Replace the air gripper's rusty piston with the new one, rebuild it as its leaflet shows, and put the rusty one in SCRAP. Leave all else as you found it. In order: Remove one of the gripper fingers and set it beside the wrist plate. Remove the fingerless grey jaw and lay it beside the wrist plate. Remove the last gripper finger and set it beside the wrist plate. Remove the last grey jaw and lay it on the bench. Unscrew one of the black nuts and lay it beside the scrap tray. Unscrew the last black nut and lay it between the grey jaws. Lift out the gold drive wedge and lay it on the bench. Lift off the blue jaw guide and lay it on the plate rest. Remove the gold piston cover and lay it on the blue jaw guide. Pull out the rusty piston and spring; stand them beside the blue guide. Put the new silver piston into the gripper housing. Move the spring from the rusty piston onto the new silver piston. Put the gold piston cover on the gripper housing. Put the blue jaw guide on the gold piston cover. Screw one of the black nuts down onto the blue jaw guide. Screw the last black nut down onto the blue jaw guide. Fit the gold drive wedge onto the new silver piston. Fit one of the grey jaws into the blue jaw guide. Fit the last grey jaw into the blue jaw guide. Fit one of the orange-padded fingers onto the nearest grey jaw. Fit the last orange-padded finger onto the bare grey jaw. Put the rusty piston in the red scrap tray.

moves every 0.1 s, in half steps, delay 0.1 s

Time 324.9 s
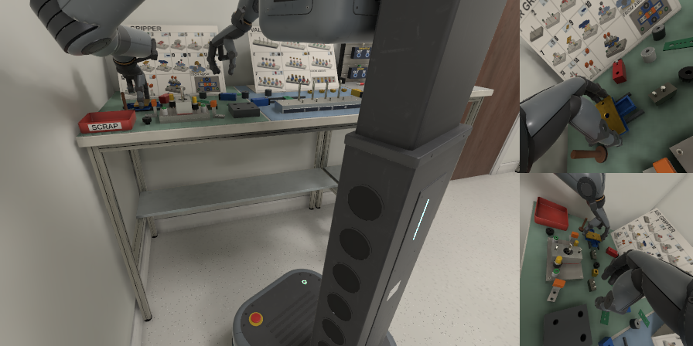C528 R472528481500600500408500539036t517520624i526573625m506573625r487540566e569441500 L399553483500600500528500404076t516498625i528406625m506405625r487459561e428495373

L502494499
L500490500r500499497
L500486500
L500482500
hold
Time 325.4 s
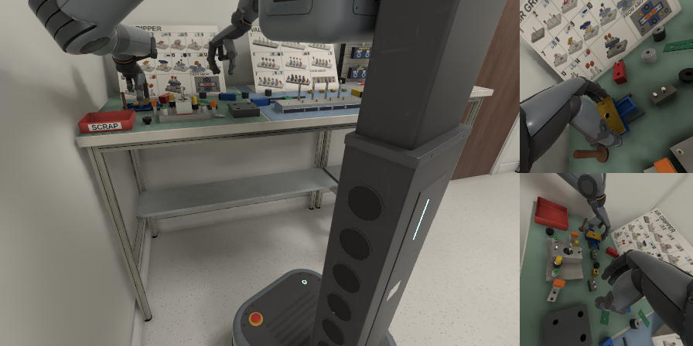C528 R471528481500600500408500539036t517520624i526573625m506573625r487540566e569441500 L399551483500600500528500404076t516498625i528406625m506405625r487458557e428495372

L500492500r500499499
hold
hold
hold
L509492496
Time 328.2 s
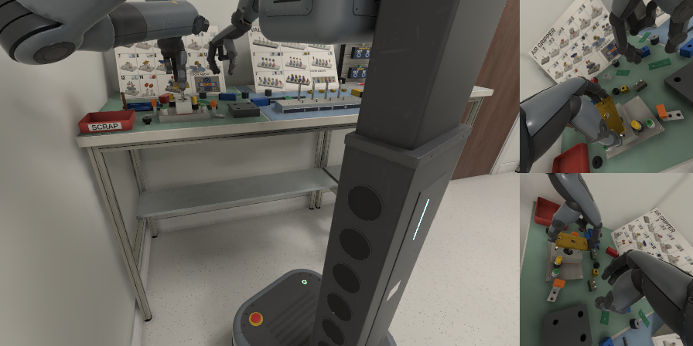C528 R471528481500600500408500539036t517520624i526573625m506573625r487540566e569441500 L442535461500600500532500405076t516498625i528406625m506405625r486458556e428497349

L501510497
Lt502479500
hold
hold
L500508500
L500520500
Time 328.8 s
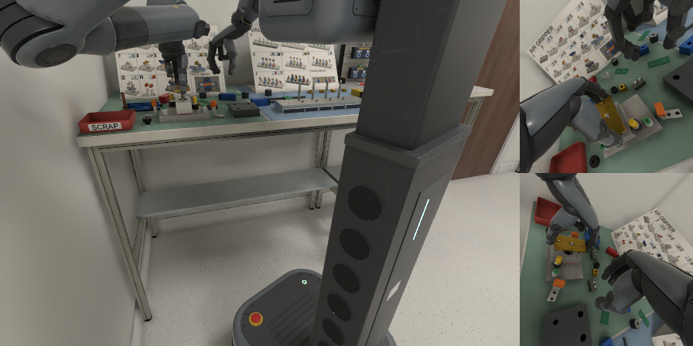C528 R472528481500600500408500539036t517520624i526573625m506573625r487540566e569441500 L442537460500600500532500405076t516498624i528406626m506405625r486458556e429497349

L502528499
L502528499
L502524499
L501520497
hold
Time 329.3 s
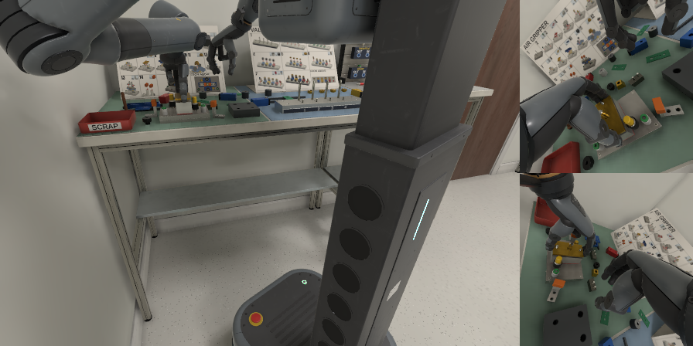C528 R471528481500600500408500539036t517520624i526573625m506573625r487540566e569441500 L441544461500600500532500405076t516498624i528406625m506405625r486458556e430500348

L504502498
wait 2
Lt502484501i500509501m500509500
Lt501495500i500503500m500503500
Lt500501500i500499500m500499500
Lt500501500i500499500m500499500
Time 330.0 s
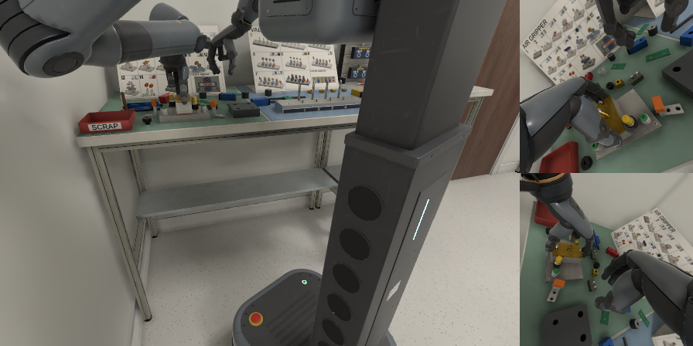C528 R471528481500600500408500539036t517520624i526573625m506573625r487540566e569441500 L442544461500600500532500405078t516499624i528405625m506404625r486458556e430500348

L501500497t500502500i500498500m500498500
Lt500502500m500498500
Lt500504500i500499501m500496500
hold
Li500498500m500498500
Lm500499500r500500501
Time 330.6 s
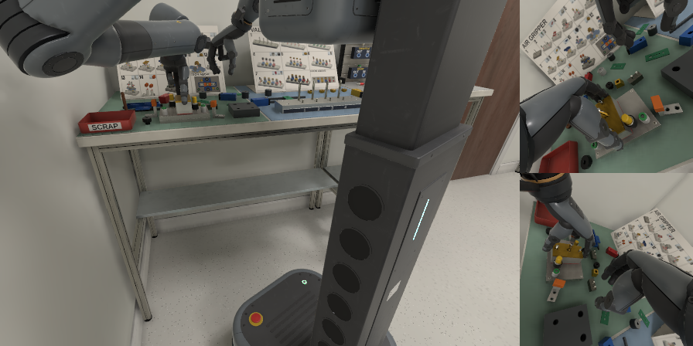C528 R472528481500600500408500539036t517520624i526573625m506573625r487540566e569441500 L442544460500600500532500405087t516504624i528401626m506399625r486458556e430500348

hold
hold
L500486500
L500474500
L499466503t501501500r500501502
L493466505t501503500r500501505
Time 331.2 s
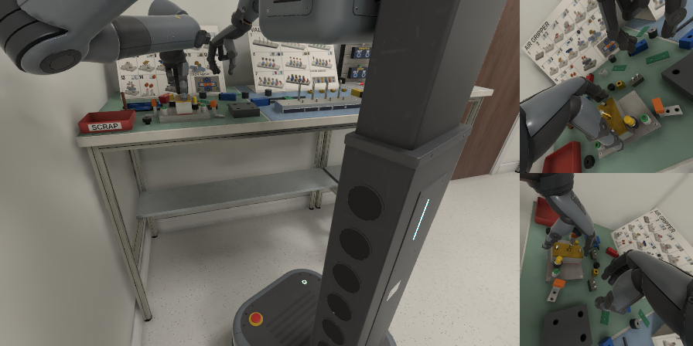C528 R472528481500600500408500539036t517520624i526573625m506573625r487540566e569441500 L442540460500600500532500405089t516505624i528401626m506398625r487458557e429499348

L479474511t501503499i500498499r500502506
L462486518t500503499i500497499r500501506
L437498530r500501505
L417510541502502499500m500499500
L400516550t500501500e489484541
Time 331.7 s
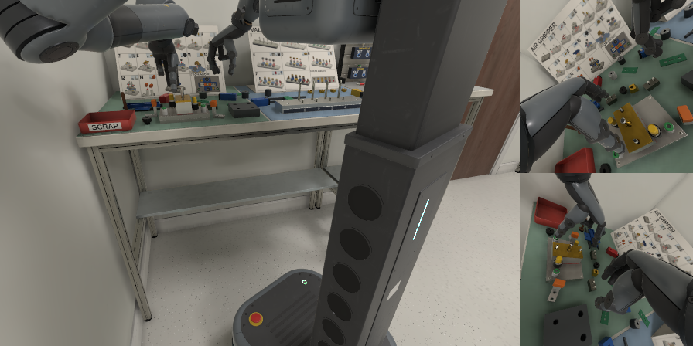C528 R472528481500600500408500539036t517520624i526573625m506573625r487540566e569441500 L431536466500600500531500405092t516508623i528400626m506398625r487460566e427496352

L393522555500502500500
L398528551
R500500500 L410532544503502501500
L430534535
L448536526
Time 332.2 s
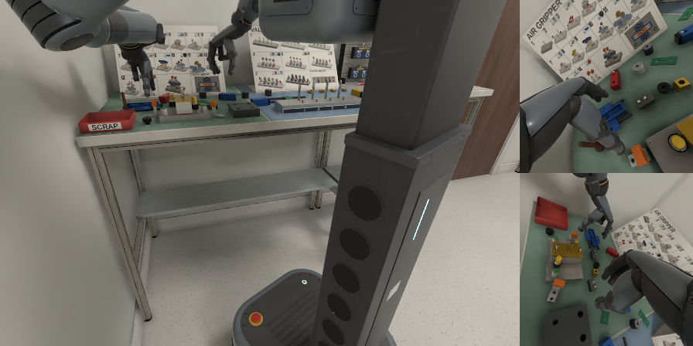C528 R471528481500600500408500539036t517520624i526573625m506573625r487540566e569441500 L404544480501600500529500404094t516509623i528400625m506397625r487460566e426493368

L468530516
L480520508
L491512504
hold
hold
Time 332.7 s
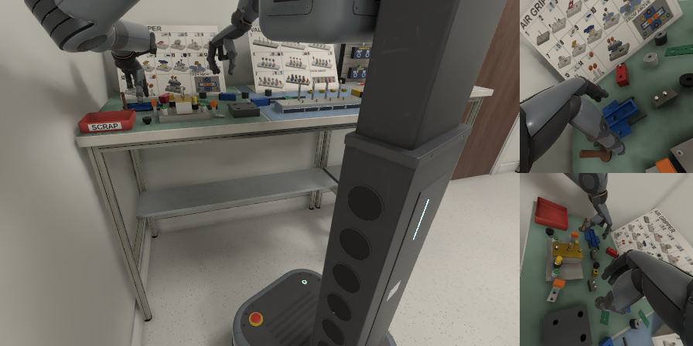C528 R471528481500600500408500539036t517520624i526573625m506573625r487540566e569441500 L399549483500600500529500404094t516509623i528400625m506397625r487460566e428494372

hold
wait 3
L502508499500502500500
L504518500
L504524500
L502526499
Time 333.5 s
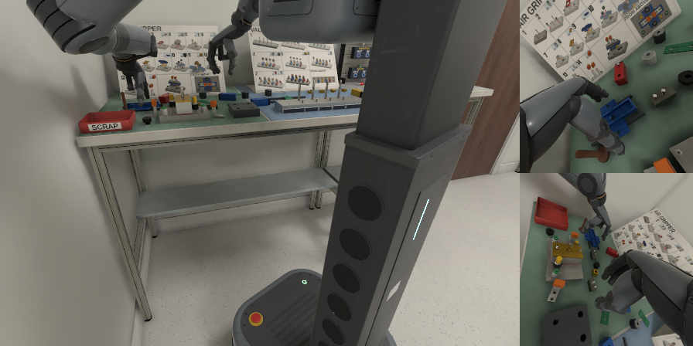C528 R471528481500600500408500539036t517520624i526573625m506573625r487540566e569441500 L399552483500600500529500404094t516509623i528400625m506397625r487460566e428495372

L502522499
L500518500498500501500
hold
L500502500500500500500
hold
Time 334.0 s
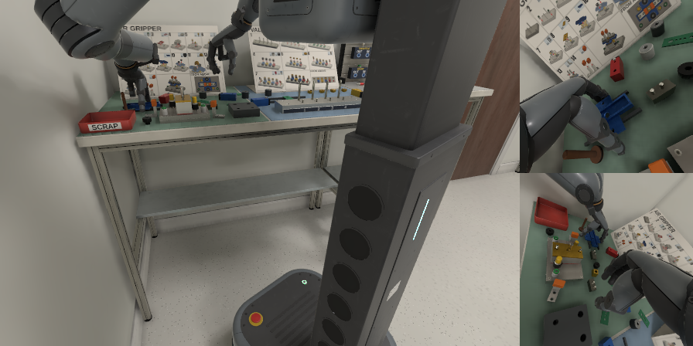C528 R471528481500600500408500539036t517520624i526573625m506573625r487540566e569441500 L399556483500600500528500404094t516509623i528400625m506397625r487460566e429497373

Lt500494500i500503499m500504499
Lt500488500i499509499m500510499
Lt500487500i499509499m500511500
Lt500496500m500506501
Lt501493501i500501501m500502500r500500499
Lt501483502i500505502m500506500r500500497
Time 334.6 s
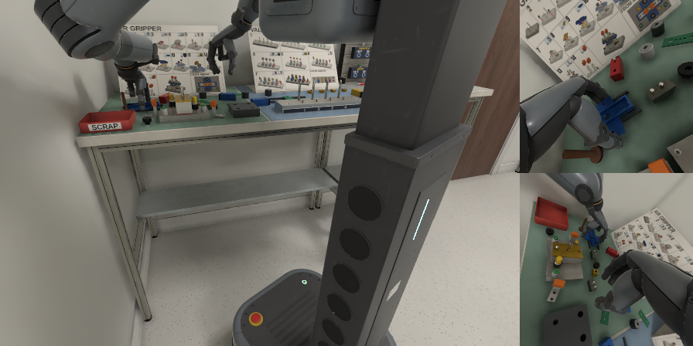C528 R471528481500600500408500539036t517520624i526573625m506573625r487540566e569441500 L399556483500600500529500404079t516501623i528406624m506405625r487460566e429497373

Lt501475501i499509502m500509500
Li499511502m500511500r500500497
Lt501477499i499513500m500513499r500500497
Lm500514499
Lr500500497
Li499512501r500500497
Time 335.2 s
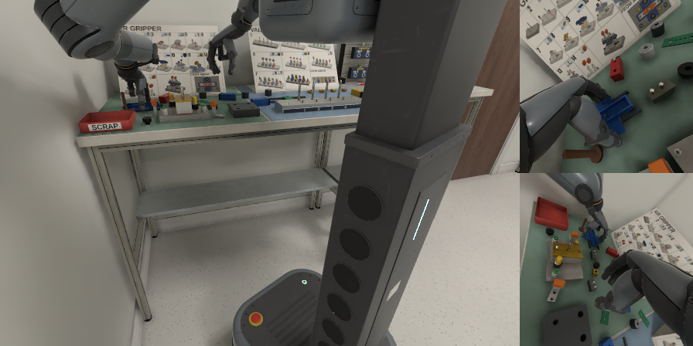C528 R471528481500600500408500539036t517520624i526573625m506573625r487540566e569441500 L399556483500600500529500404076t516499624i528406625m506405624r487460561e429497373

hold
L500496500t502476500m500512499r500499498
L500492500
L500488500
L500484500r500499499
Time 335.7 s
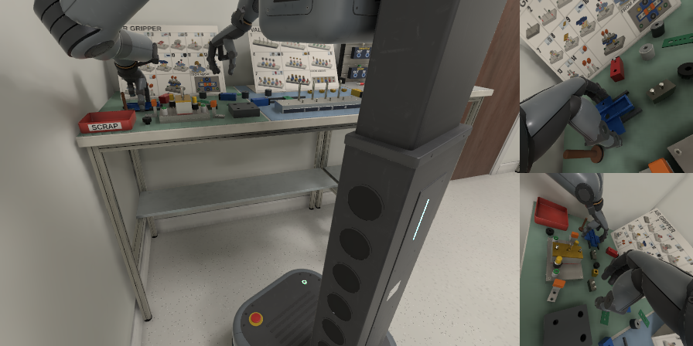C528 R471528481500600500408500539036t517520624i526573625m506573625r487540566e569441500 L399556483500600500529500404076t516499624i528406625m506406624r487459558e429496373

L500484500
hold
hold
hold
hold
hold
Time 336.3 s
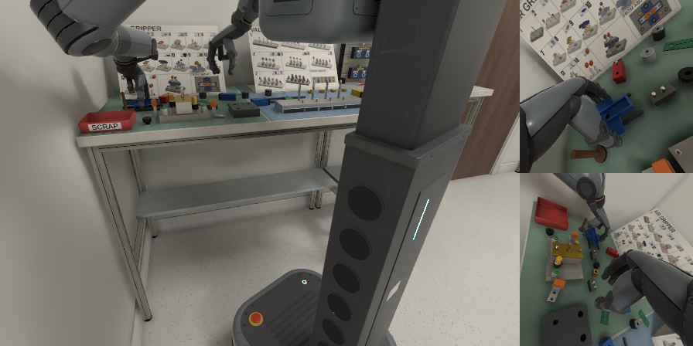C528 R471528481500600500408500539036t517520624i526573625m506573625r487540566e569441500 L399553483500600500529500404076t516499624i528406625m506406624r487458557e429496372

L507488497
L514476492
L528460484
L547450476
L566442466e486486452
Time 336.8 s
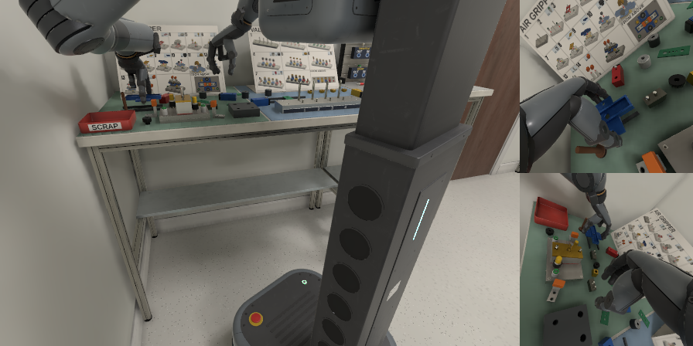C528 R471528481500600500408500539036t517520624i526573625m506573625r487540566e569441500 L404547480500600500529500404076t516499624i528406625m506406624r487458557e428495369

L584444457
L595450452
L597460451
L593472453
L582482457
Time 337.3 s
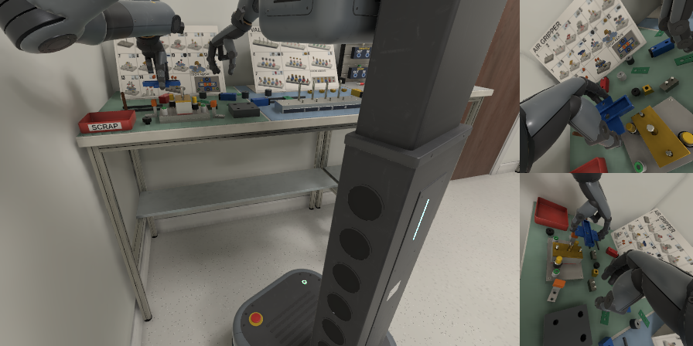C528 R471528481500600500408500539036t517520624i526573625m506573625r487540566e569441500 L429534467499600501529501404076t516499624i528406625m506406624r487458557e426494353

L568490465
L554498473
L535502481
L521502489
L511504495
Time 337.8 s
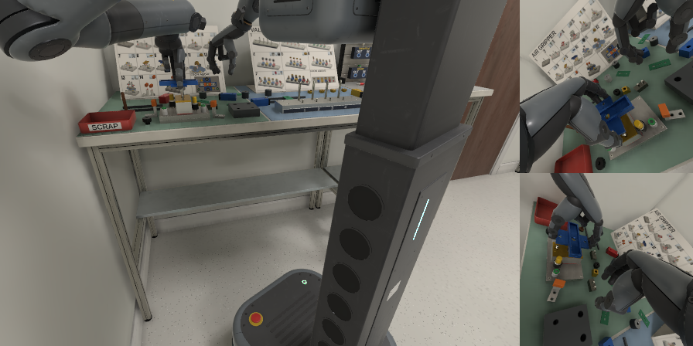C528 R471528481500600500408500539036t517520624i526573625m506573625r487540566e569441500 L441533460500600500529500404076t516499624i528406625m506406624r487458557e427495348

L504502498
hold
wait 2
Lt503476500r500499499
hold
hold
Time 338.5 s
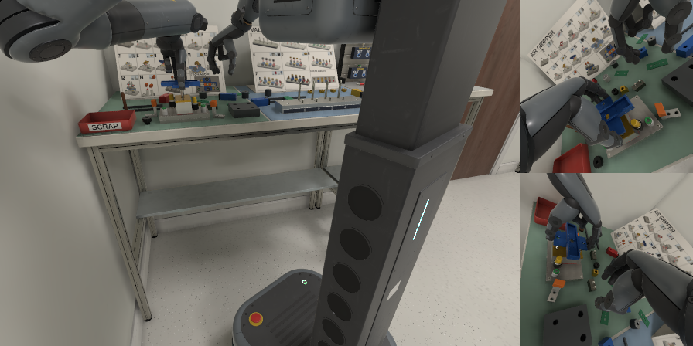C528 R471528481500600500408500539036t517520624i526573625m506573625r487540566e569441500 L441533460500600500529500404076t517499624i528406625m506406624r486457556e428495348

L502504504500496500500
L500510506
L502512504500496500500
L501512502
hold
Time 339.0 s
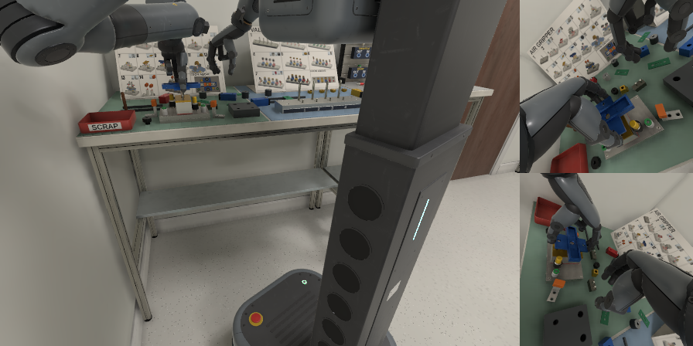C528 R471528481500600500408500539036t517520624i526573625m506573625r487540566e569441500 L442536461500600500531500405076t517499624i528406625m506406624r486457556e428497349

hold
hold
L502508499
L502516499
L500522500
L500524500
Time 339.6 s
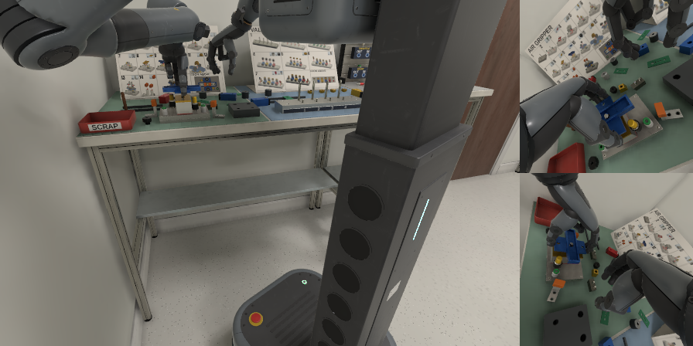C528 R471528481500600500408500539036t517520624i526573625m506573625r487540566e569441500 L442538461500600500531500405076t517499624i528406625m506406624r486457556e429498349

L502522499t501476500
L502516499
hold
hold
hold
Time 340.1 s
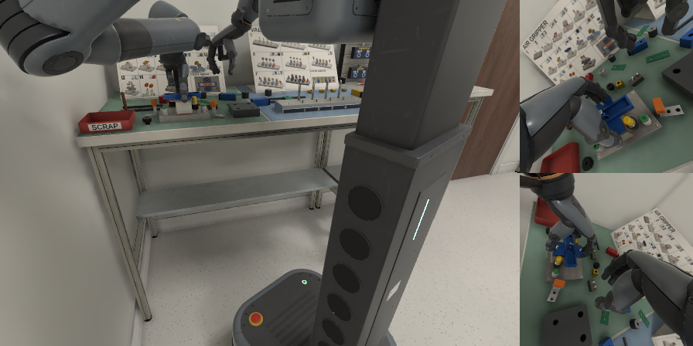C528 R471528481500600500408500539036t517520624i526573625m506573625r487540566e569441500 L442543461500600500531500405078t517500624i528406625m506405624r486457556e430500348

L500500500t501488501i500506501m500506500
Lt501500500i500501500m500501500
Lt500501500i500499500m500499500
Lt500501500i500498500m500498500
Lt500501500i500498500m500498500
Lt500502500i500497500m500497500
Lt500507500i501494500m500494500r500501504
Lr500503506
Lr500502507
Lr500501506
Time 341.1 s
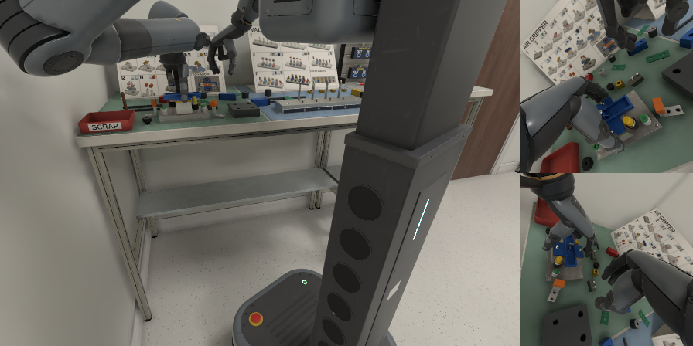C528 R471528481500600500408500539036t517520624i526573625m506573625r487540566e569441500 L442543461500600500531500405093t517507623i529398625m506398624r487459559e430500348

Lr500500504
Lr500500503
hold
hold
L500490500e494490500
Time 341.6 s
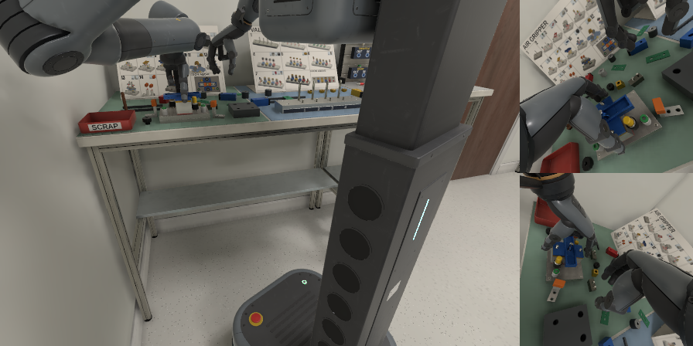C528 R471528481500600500408500539036t517520624i526573625m506573625r487540566e569441500 L442543461500600500531500405094t517509623i529398625m506398624r487460566e430500348

L500480500
L502478499
L501484497
L500490500
hold
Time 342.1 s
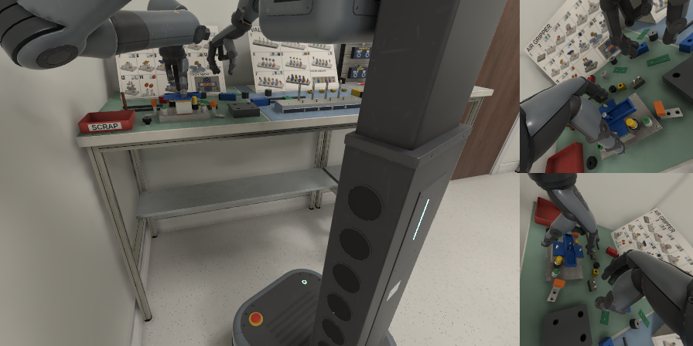C528 R471528481500600500408500539036t517520624i526573625m506573625r487540566e569441500 L442538461500600500531500405094t517509623i529398625m506398624r487460566e429498349

L500498500
hold
hold
Lt500501500m500506500
Lt500502500i500498500m500531494
Lt500503499i500497499m500552473
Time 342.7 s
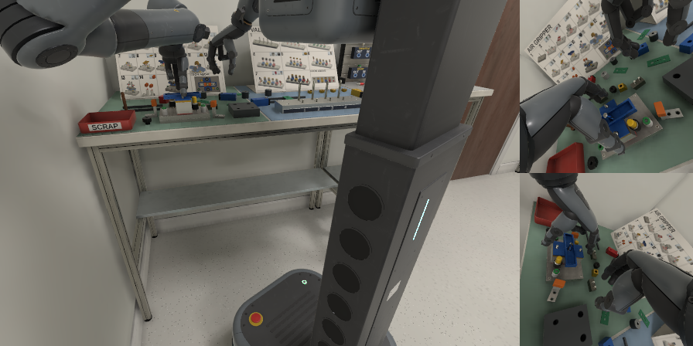C528 R471528481500600500408500539036t517520624i526573625m506573625r487540566e569441500 L442538461500600500531500405090t516510623i529398625m506408624r487460566e429497349

Lt500503499m500548456
L500500500m500526462
Lm500508480
Lm500502493
Lm500501495
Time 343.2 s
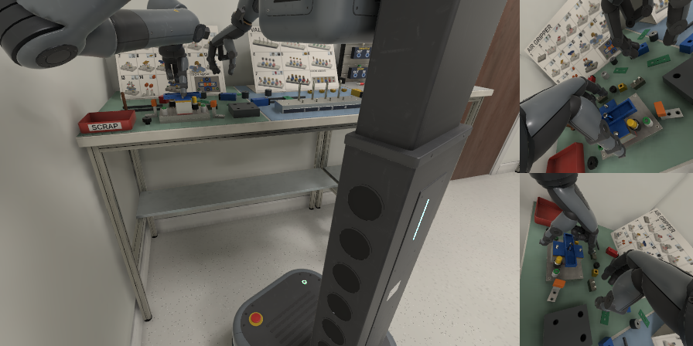C528 R471528481500600500408500539036t517520624i526573625m506573625r487540566e569441500 L442538461500600500531500405070t516512622i529395624m506456579r487460566e429497349

Lm500500496
hold
hold
L499490503500502500500t501491502i500504501
L498478510500504500500t500485502i499509501
L494472528500508500500t500484501i499511501
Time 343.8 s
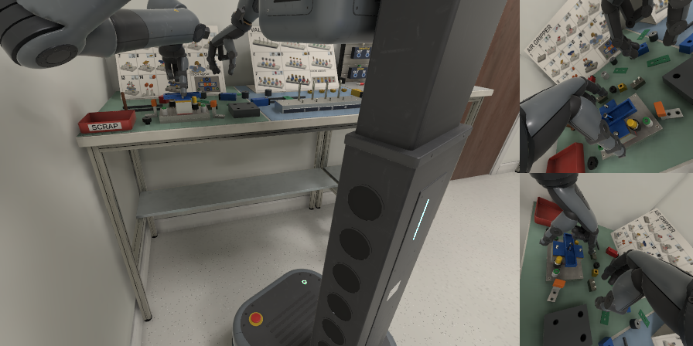C528 R471528481500600500408500539036t517520624i526573625m506573625r487540566e569441500 L441537461500600500530500405064t517508623i529398625m506456575r487460566e428497350

L492472549500514500500t500489500i499512500
L488478574500524500500t500490500i499511500
L484488591500530500500t500488500i499511500
L484506591500528500500t500486500i499511500
L485524580502524499500i499511500
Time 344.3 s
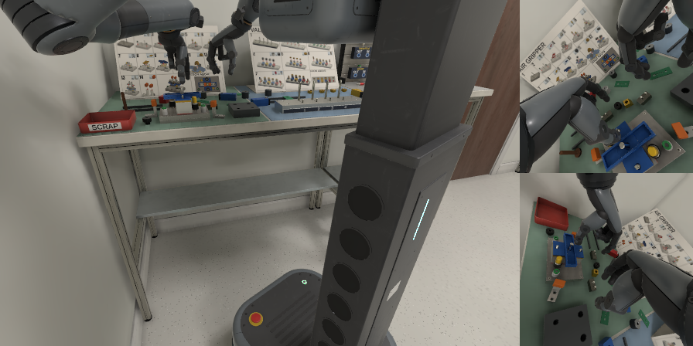C528 R471528481500600500408500539036t517520624i526573625m506573625r487540566e569441500 L439532479500600499512499401035t517487624i527416625m506456575r487460566e426493368

L491546556502518499500t500501500i500502500
L494558533503512501500t500494499i499509499m500500498r500500499
L497560514t500501500i500504500m500500501r500500501
L499556503i500502500m500500501
L499544498t500491498i499509498m500500499r500500499
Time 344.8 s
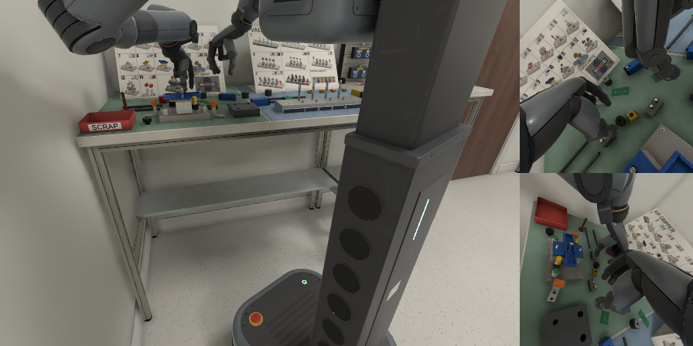C528 R471528481500600500408500539036t517520624i526573625m506573625r487540566e569441500 L437544490500600500500500400022t517480624i526427625m506456575r487460567e430497376

L500528500500500500500t500499500i500501500m500500499r500500499
Li500499500m500501500r500501500
L502504499m500500501r500500501
hold
hold
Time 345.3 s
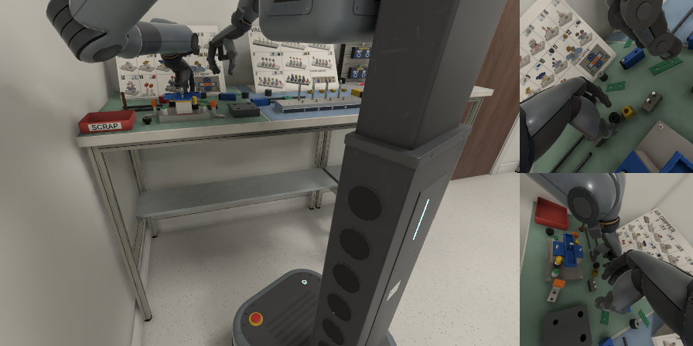C528 R471528481500600500408500539036t517520624i526573625m506573625r487540566e569441500 L437550490500600500500500400021t517479624i526428625m506457575r487460567e431498376

hold
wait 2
L499512498
L497524499
L500528500
L500520500
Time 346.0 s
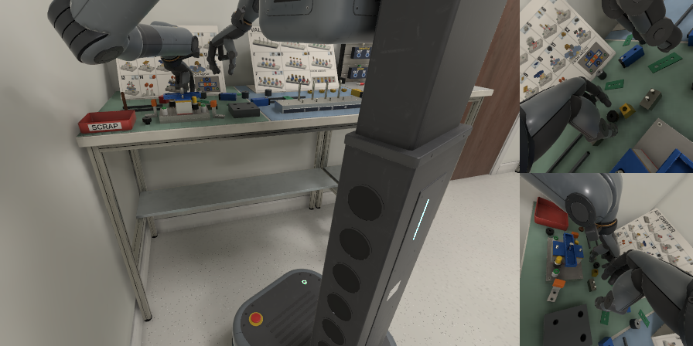C528 R471528481500600500408500539036t517520624i526573625m506573625r487540566e569441500 L437553490500600500500500400021t517480624i526427625m506456575r487460567e432500376

L500512500
hold
hold
Lt500496500i500502500
Lt500490500i499507500
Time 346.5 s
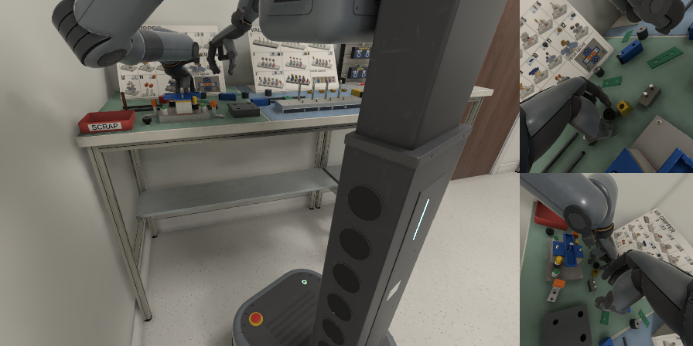C528 R471528481500600500408500539036t517520624i526573625m506573625r487540566e569441500 L437555490500600500500500400021t517479624i526428625m506456575r487460567e432500376

Lt500488500i499511500
Lt500495500i499511500
Lt500500499i500501500
Lt501494498i500504498m500500499r500500499
Lt502486496i499509496m500500497r500500497
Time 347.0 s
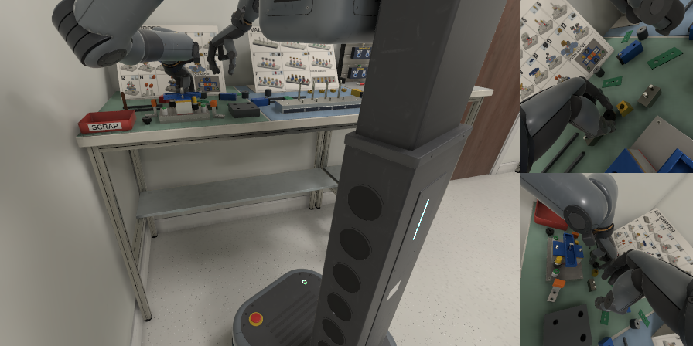C528 R471528481500600500408500539036t517520624i526573625m506573625r487540566e569441500 L437555490500600500500500400010t516472623i525435625m506456575r487460567e432500376

Lt502483495i499514495
Lt502485496m500500497r500500497
Lm500500497r500500497
Li499514495m500500497r500500497
Lt503492498i499510497m500500497r500500497
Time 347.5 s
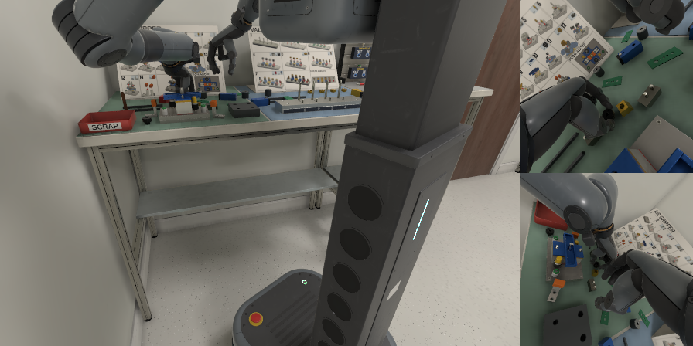C528 R471528481500600500408500539036t517520624i526573625m506573625r487540566e569441500 L437555490500600500500500400007t515469623i525435624m506456570r487460562e432500376

Lt503496499i499506498m500500497r500500497
L500496500t503495499m500500497
L500486500m500500497r500499498
L501470497i500505499
L501452487e480478484
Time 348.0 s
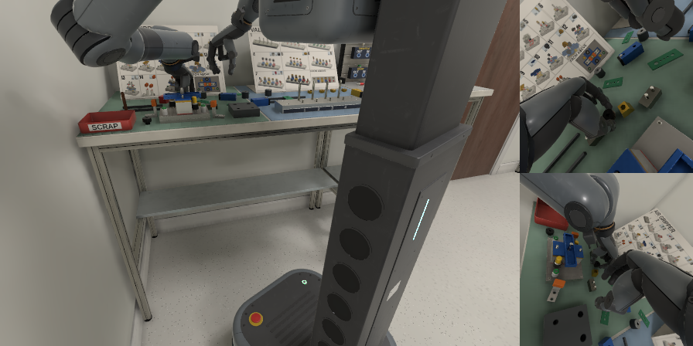C528 R471528481500600500408500539036t517520624i526573625m506573625r487540566e569441500 L437552490500600500500500400009t517471623i525435624m506456565r487459558e432499375

L502434473500502500500m500499499r500499499
L503426451500504500500i499507498
L505426433500506500500t501492498i499509498m500499499r500499499
L506442426t501490498i499510497
L507456432499504498500t501488497i499511497m500500499
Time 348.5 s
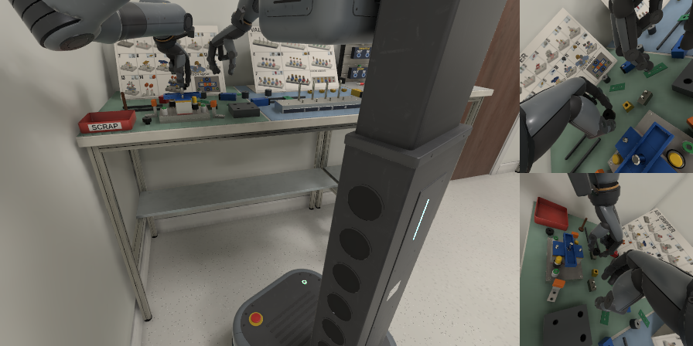C528 R471528481500600500408500539036t517520624i526573625m506573625r487540566e569441500 L437535476499600501497501400009t516471623i525435625m506455564r486458557e425492362

L505478448499504498500t502487497i499513496
L503496464497504499500t503486496i499514495
L501512480t503489497i499512496r500500499
L500518494t503493498i500507498
L500514500t503495499i500505499
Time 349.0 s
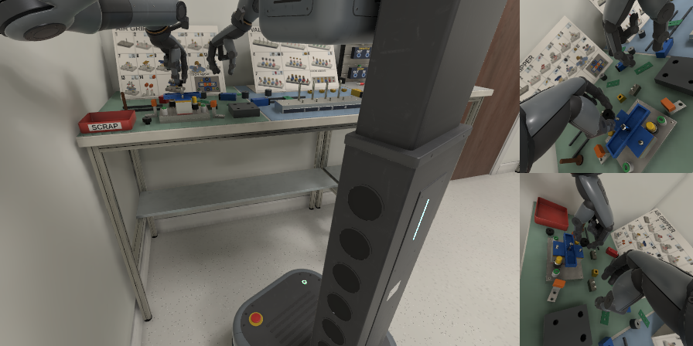C528 R471528481500600500408500539036t517520624i526573625m506573625r487540566e569441500 L438534468500600500494500400008t516470623i525436624m506455563r486457556e424490354

hold
Lt501494499m500500501r500500501
hold
hold
hold
